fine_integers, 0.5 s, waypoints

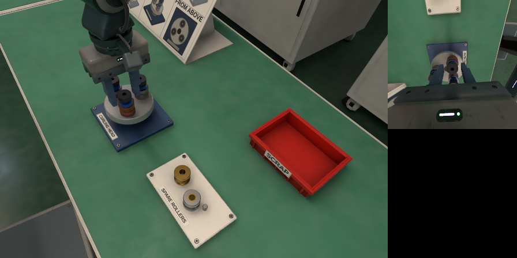R 487 1 116, 0 -1 -100, -99 -14 0, 42. Base. Camera 398 -411 528, 33 51 -79, 87 -48 5
48654,77,11633,23672,-20599,67,4184,0,0,0

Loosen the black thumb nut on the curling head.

48658,19,11602,16131,-26916,43,4184,9,1,0
